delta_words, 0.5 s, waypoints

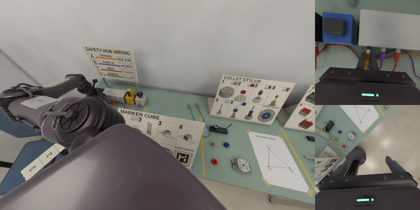R 527 227 -62, 0 100 0, 66 0 -75, 110. L -438 640 558, 7 94 33, 98 0 -21, 13. Base. Head 49 52. Camera 684, 0 79 62, 100 0 0

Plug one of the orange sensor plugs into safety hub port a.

R right 1 near 1 L right 4 up 1 away 15 tipaway 0 close 13 B500500500 E499500
